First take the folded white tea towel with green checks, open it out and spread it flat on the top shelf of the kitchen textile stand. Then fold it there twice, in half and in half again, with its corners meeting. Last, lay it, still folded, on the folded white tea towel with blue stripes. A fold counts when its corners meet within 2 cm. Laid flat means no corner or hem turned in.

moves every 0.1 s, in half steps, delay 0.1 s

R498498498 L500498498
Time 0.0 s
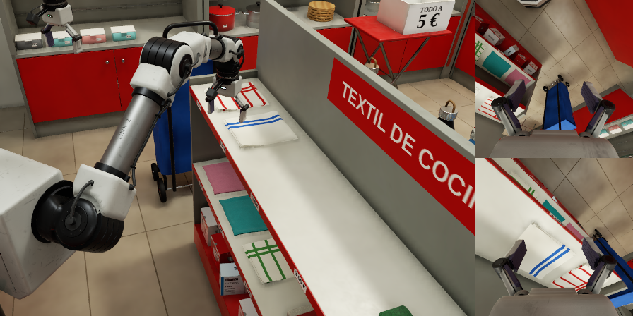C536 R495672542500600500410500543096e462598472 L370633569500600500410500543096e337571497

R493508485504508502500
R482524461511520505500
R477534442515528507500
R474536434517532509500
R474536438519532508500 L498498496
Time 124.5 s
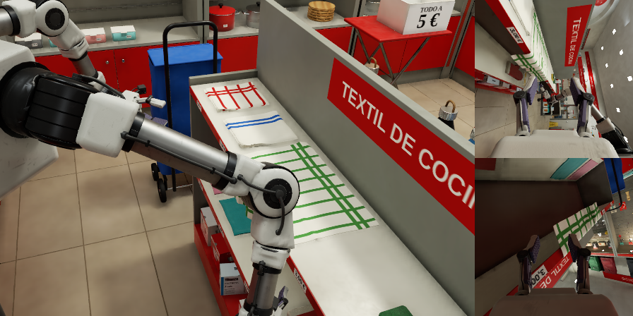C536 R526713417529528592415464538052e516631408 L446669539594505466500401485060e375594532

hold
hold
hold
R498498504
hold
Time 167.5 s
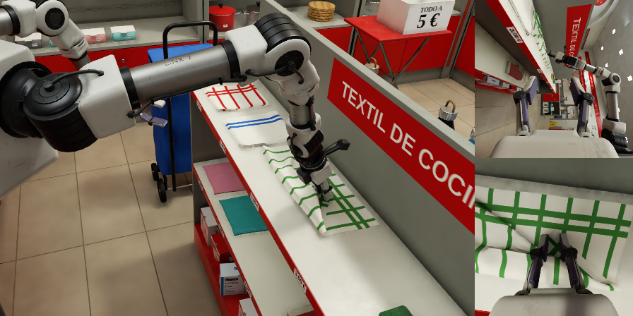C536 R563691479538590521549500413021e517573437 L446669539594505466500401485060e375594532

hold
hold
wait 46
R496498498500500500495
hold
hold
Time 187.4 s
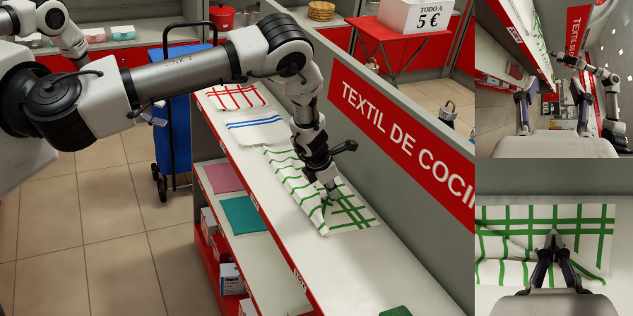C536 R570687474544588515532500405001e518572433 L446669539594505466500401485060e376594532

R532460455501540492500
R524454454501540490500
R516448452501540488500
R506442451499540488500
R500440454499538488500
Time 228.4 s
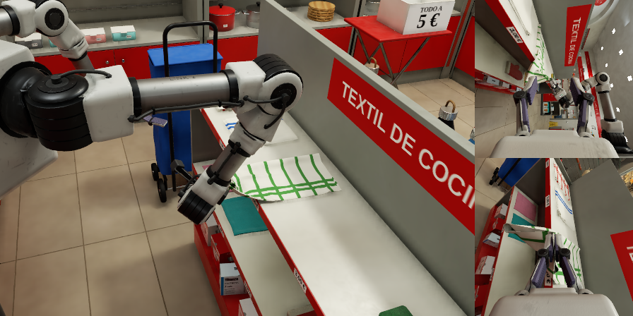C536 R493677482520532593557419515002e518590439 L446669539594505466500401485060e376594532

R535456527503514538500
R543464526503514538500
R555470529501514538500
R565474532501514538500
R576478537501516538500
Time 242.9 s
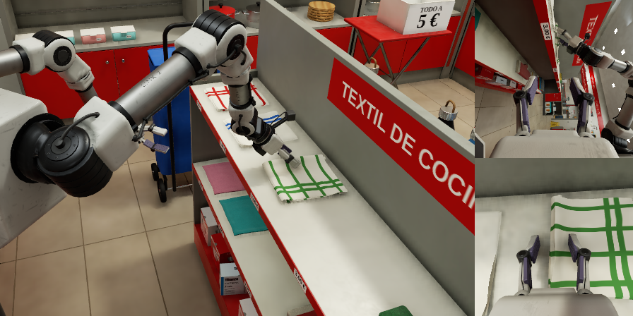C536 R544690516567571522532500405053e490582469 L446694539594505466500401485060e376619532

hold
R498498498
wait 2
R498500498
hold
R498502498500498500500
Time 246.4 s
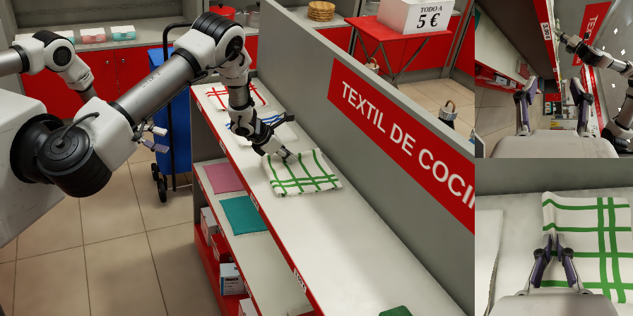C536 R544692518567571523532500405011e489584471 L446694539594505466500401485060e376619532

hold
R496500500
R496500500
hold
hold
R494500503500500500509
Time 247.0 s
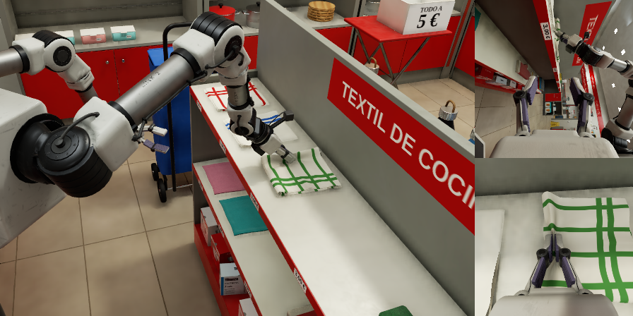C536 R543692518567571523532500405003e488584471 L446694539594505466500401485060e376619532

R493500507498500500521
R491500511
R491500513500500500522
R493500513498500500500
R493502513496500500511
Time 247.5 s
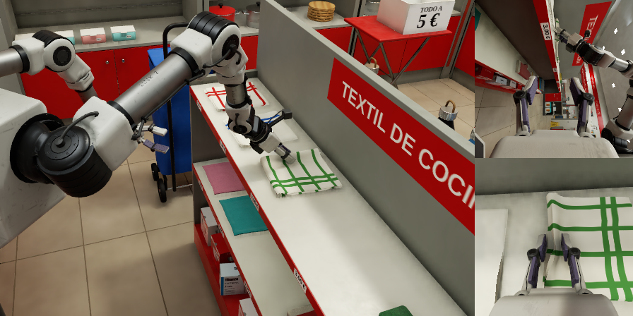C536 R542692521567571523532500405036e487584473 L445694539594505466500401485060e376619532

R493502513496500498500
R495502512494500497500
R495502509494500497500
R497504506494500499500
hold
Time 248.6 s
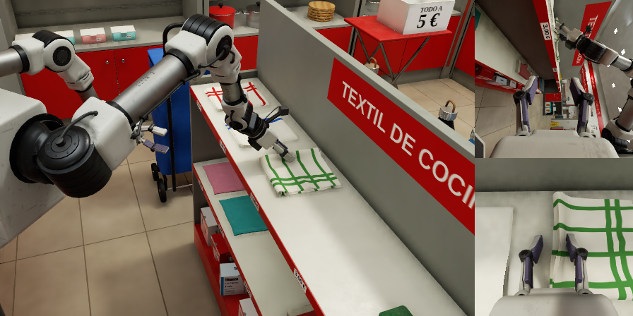C536 R541692524568571519532494405046e483587477 L445694539594505466500401485060e376619532

R499506488
R503508484496500500491
R502508482494500501500
R505508484492500499493 L500498498
R505508484492500499500
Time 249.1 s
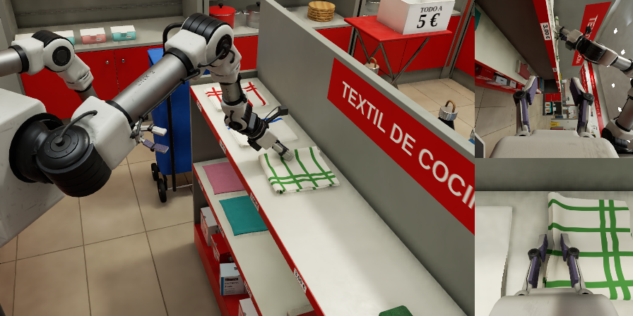C536 R541692523569570518532493406025e484586476 L445694539594505466500401485060e376619532

R505508486492500499492
R505508486492502499500
R503508486492502497495
R503508486492502499494 L500498498
R503506490494500499500
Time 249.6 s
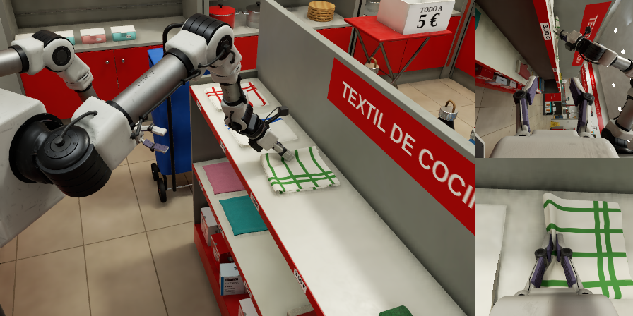C536 R542692521570570514532487406005e484587476 L445694539594505466500401485060e375619532

hold
L500500498
hold
hold
L500498498
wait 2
R501504494
R501500494
hold
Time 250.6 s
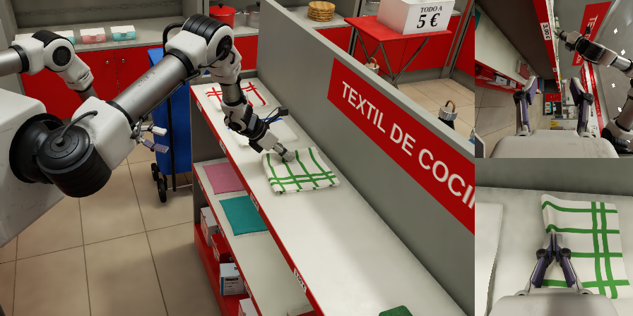C536 R542692520571569513532485407004e484587476 L445694539594505466500401485060e376619532

R500496496
R496488500504500502500
R494480505506500503500
R493472509510500503500
R493468511508500503500
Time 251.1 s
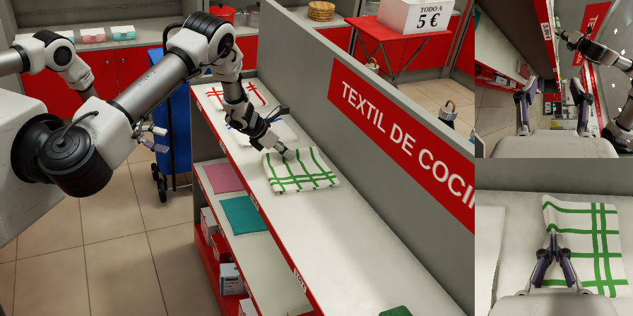C536 R542690521570570515532488406004e484585475 L446694539594505466500401485060e376619532

R495478507506500501500 L498498498
hold
hold
R498498498
hold
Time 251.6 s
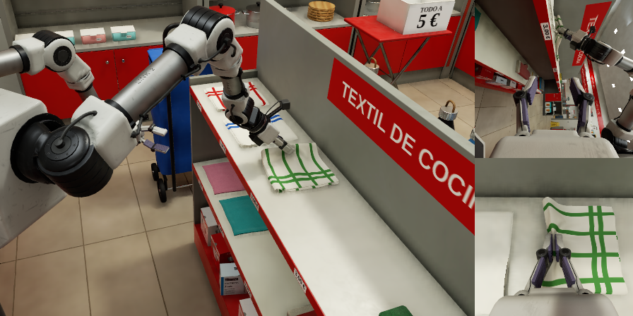C536 R542687522569570517532491406004e484582474 L446694539594505466500401485060e376619532

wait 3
R495478507502500500500
R489460515504502502500
R484444528506500501500
R479442536506500503500
R474444549506498501500
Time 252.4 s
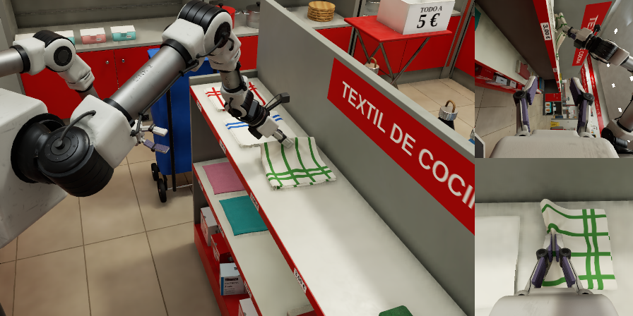C536 R541681525568571518532494405004e481578474 L446694539594505466500401485060e376619532

R473452555506498501500
R468464563506496501500
R466470567
R464480572504496502500
R462486572
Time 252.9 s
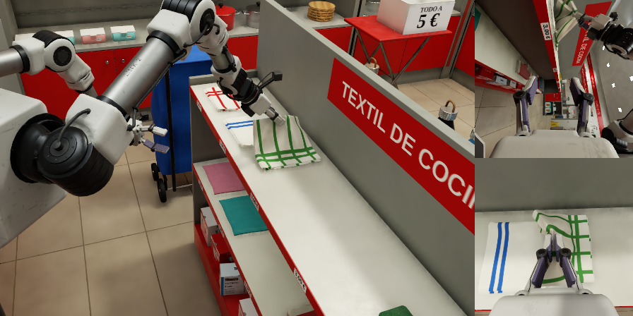C536 R534670539567571523534499406004e473574478 L446694539594505466500401485060e376619532

R464492572502496500500
R466494569502496500500
R470496563
R475498553
R483496532
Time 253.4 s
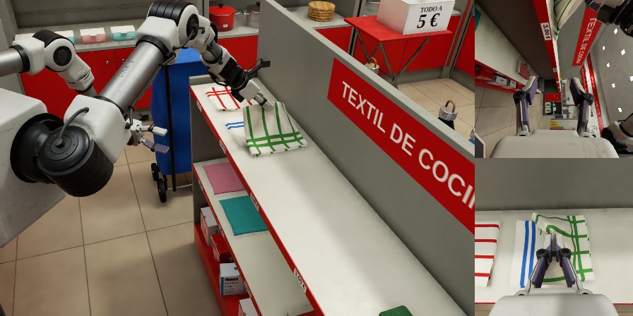C536 R526669559566571525536500407004e463583486 L446694539594505466500401485060e376619532

R491498511500498500500
hold
R498498496502498500500
hold
hold
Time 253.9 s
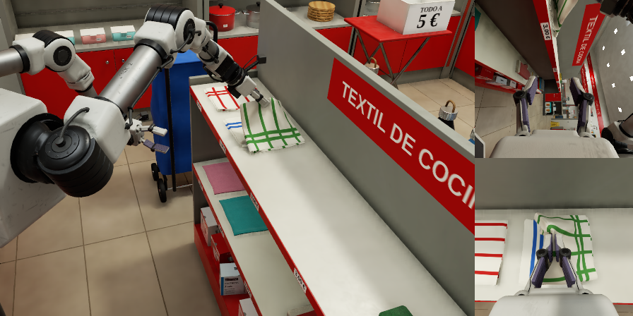C536 R525669561566571526537500407004e463584487 L446694539594505466500401485060e376619532

hold
hold
hold
R497496494
hold
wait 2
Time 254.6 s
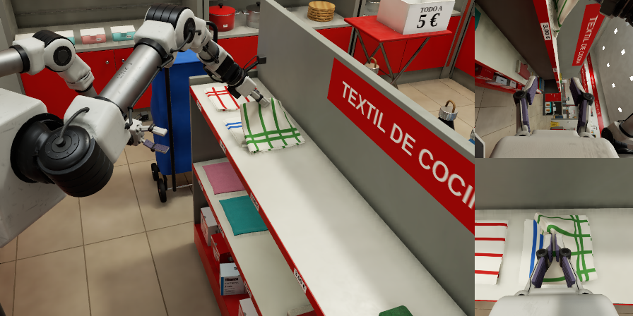C536 R525669561565571526537500407004e463584487 L446694539594505466500401485060e376619532

R493500511
R488502525
R485506532
R487510529500500498500
R486524525498500498500
R486538521
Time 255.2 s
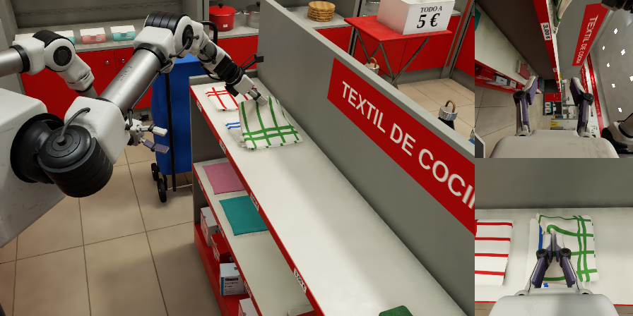C536 R523670567566571526537500407004e461590489 L446694539594505466500401485060e376619532

R488546519498500498500
R491544515498500498500
R493538511498500498500
R495528507
R494514503
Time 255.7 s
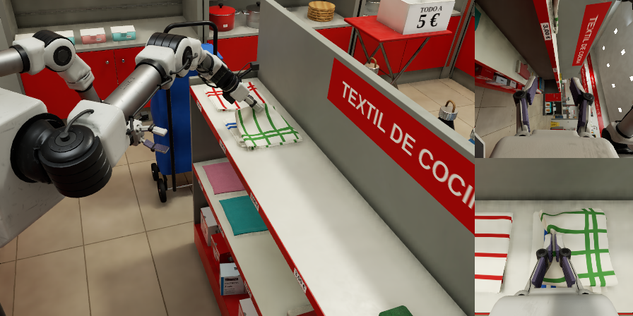C536 R521680572566571524536497407004e460604493 L446694539594505466500401485060e376619532

R496504498
hold
hold
R498510498500498500500
R496522500
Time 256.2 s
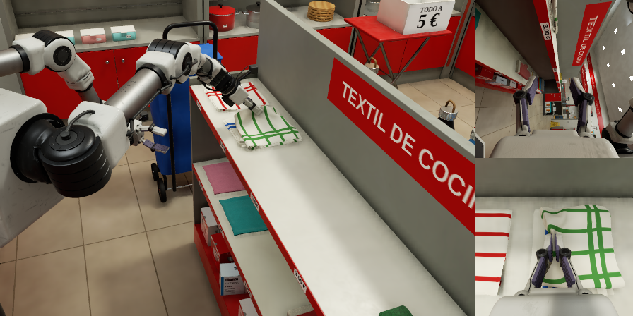C536 R520683573567571524537497407004e460607493 L446694539594505466500401485060e376619532

R496528500
R496522498
R496512496
R496504496
R498500496
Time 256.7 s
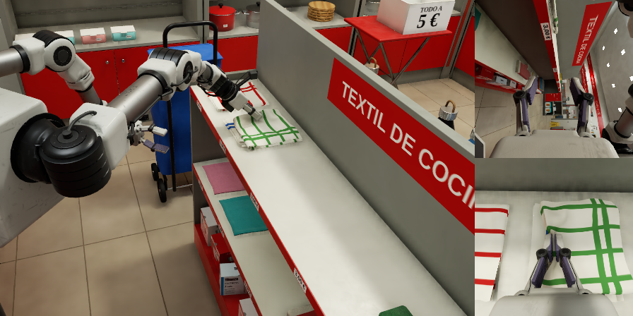C536 R520688573566571524537497407004e460612494 L446694539594505466500401485060e376619532

hold
L498498498
hold
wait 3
R497496494
hold
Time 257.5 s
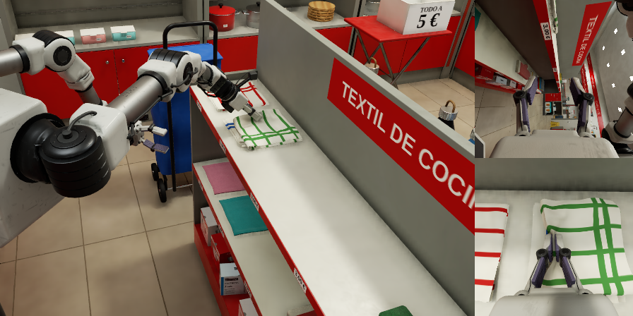C536 R520688574566571524537497407004e460613494 L445694539594505466500401485060e376619532

hold
hold
R494496499498500500510
R490496503498502500524
R489496509
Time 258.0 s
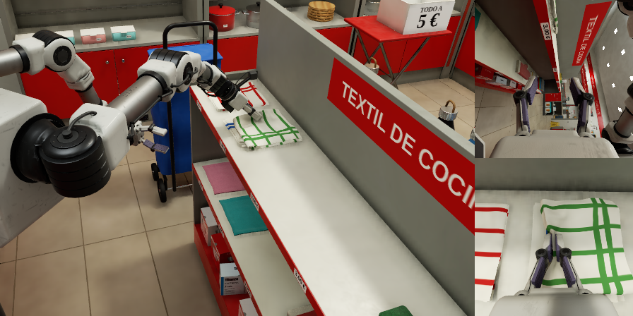C536 R520688574566571524537496407011e460613494 L445694539594505466500401485060e376619532

R491496511500500498520
R493498509
R493494507502500500503
R494484503
R494470499
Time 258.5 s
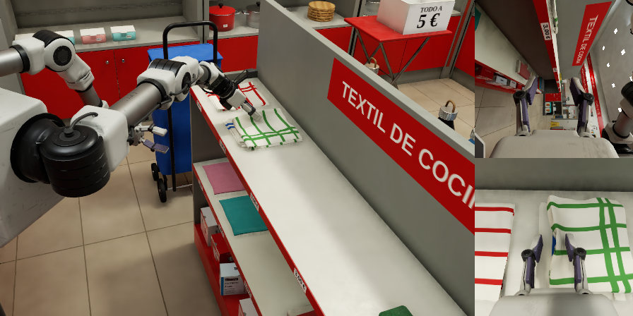C536 R518687577566571523537496407042e459619494 L445694539594505466500401485060e376619532

R493448489504500500500
R490436481506500501500
R490446481
R493476489502500502500
R497496494
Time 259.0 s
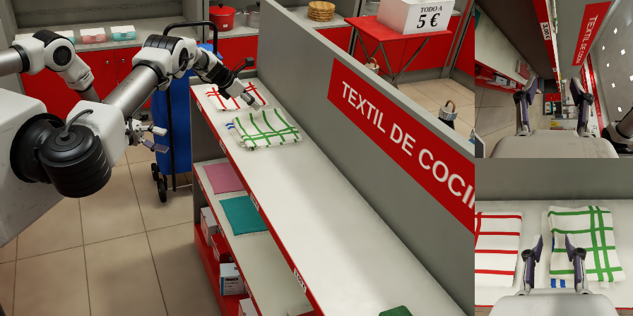C536 R517677575566571526537499407042e458603494 L445694539594505466500401485060e376619532

hold
hold
R517498462500500500503
R536498430500500500506
R552500411500502502500
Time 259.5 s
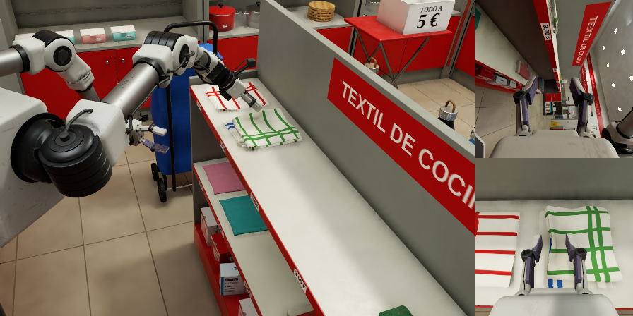C536 R519678572566571525537499407048e459602493 L445694540594505466500401486060e376619532

R554502413500502502503
R557506417500502502500
R559508418498502502503
R561510420498502504500
R561512424498504504503
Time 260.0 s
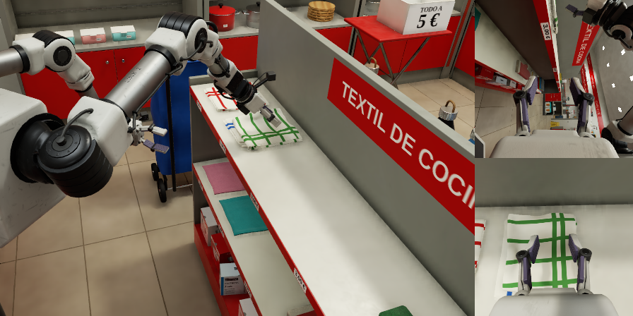C536 R535679550565572525536500407054e472587483 L445694539594505466500401485060e376619532

R562518428
R566522430498502502503
R566528434498502502500
R563526440498502502500
R541518460
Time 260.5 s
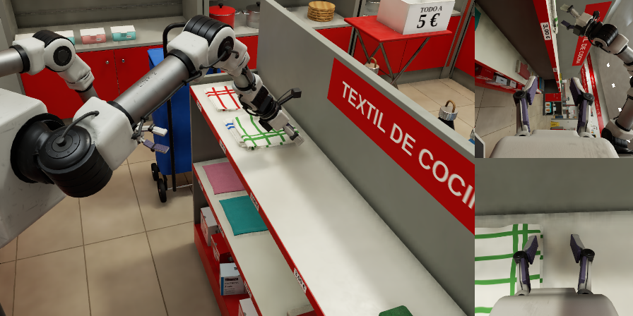C536 R550685536563574523534500406060e484587476 L446694539594505466500401485060e376619532

R516504482
hold
hold
hold
hold
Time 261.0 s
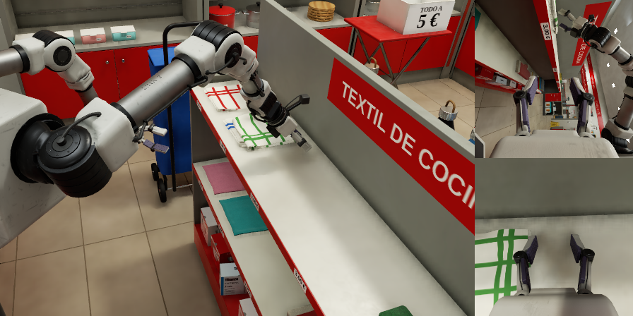C536 R554686532563574523534500406060e489589473 L445694539594505466500401485060e376619532

hold
R496498498
hold
R496498498
hold
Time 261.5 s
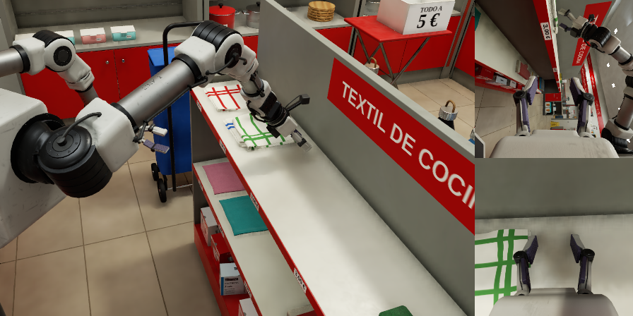C536 R554687533563574523534500406060e488589473 L446694539594505466500401485060e376619532

hold
R482462480500500500505
R466426459500500500509
R449406442
R438416435500502498503
R430430432500502498500
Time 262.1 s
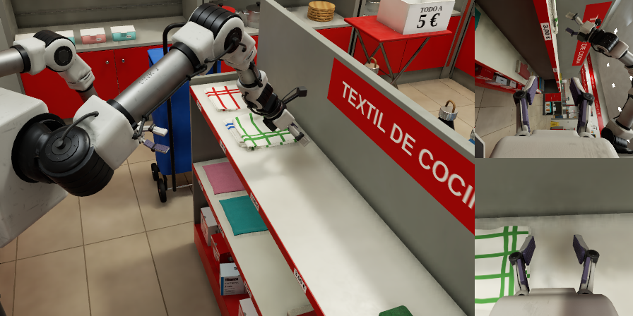C536 R549676527563574523534500406069e488576468 L446694539594505466500401485060e376619532

R424444433500502498503
R417454431500500498500
R413462430500500496503
R407468432
R404476434500502496504
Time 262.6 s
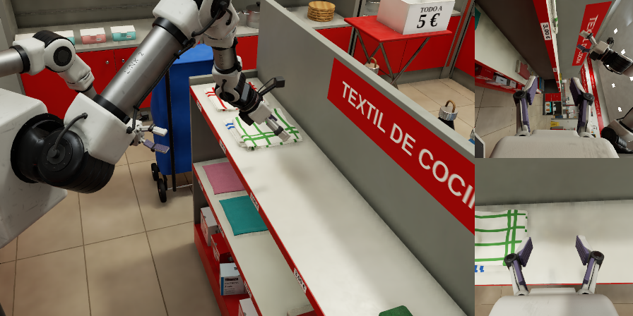C536 R531663511565572524534500406079e481556457 L446694539594505466500401486060e376619532

R402482439
R400486439500502498500
R398488441500500498500
R403492445500500498500
R434496464
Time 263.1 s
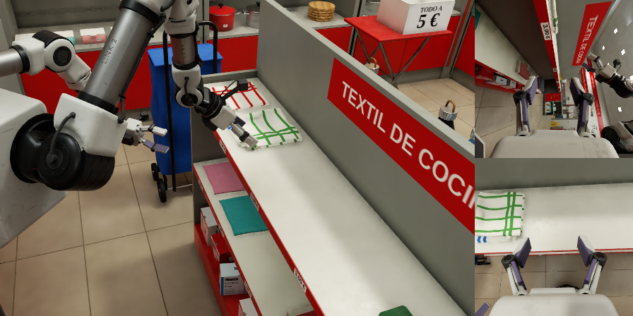C536 R507658496567570524534500406083e461545458 L446694539594505466500401485060e376619532

R470498483500500500503
hold
hold
hold
hold
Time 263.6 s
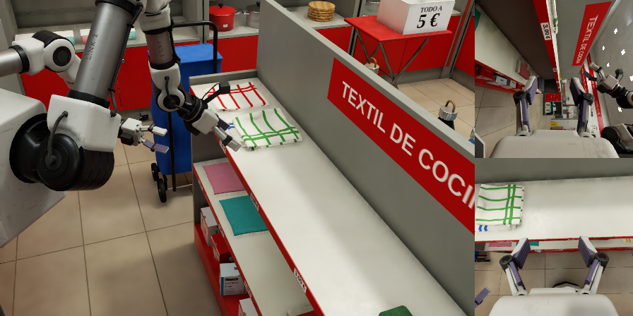C536 R499658492568569524534500406086e451544461 L446694539594505466500401485060e376619532

hold
hold
hold
R498500500
hold
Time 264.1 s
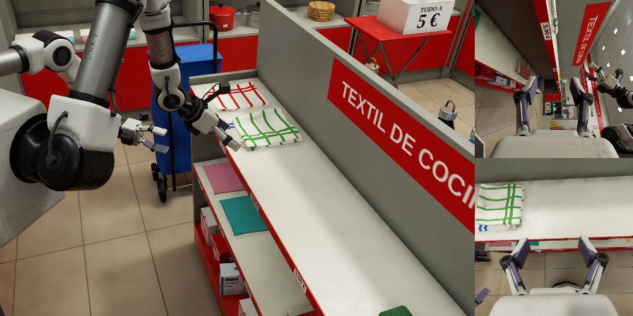C536 R499658492568570524534500406086e451544461 L445694539594505466500401485060e376619532

hold
hold
hold
hold
hold
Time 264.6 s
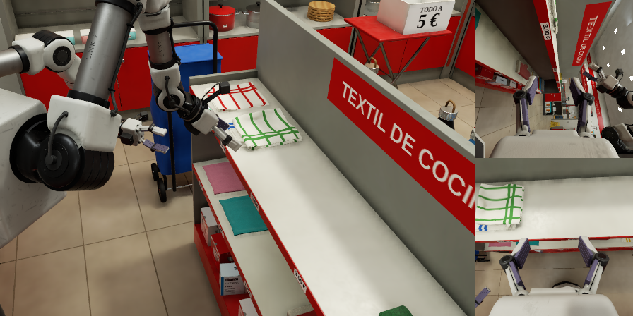C536 R499658492568570524534500406086e450544461 L445694539594505466500401485060e376619532

hold
hold
hold
hold
hold
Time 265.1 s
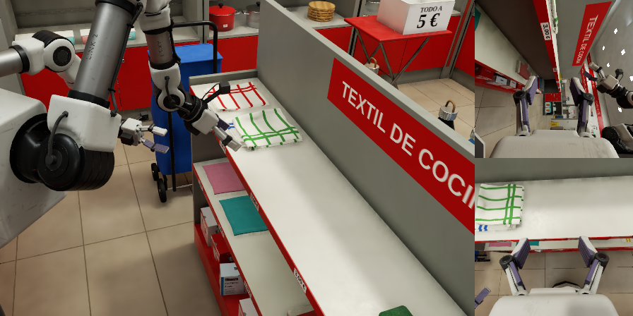C536 R499658492568570524534500406086e450544461 L445694539594505466500401485060e376619532

done
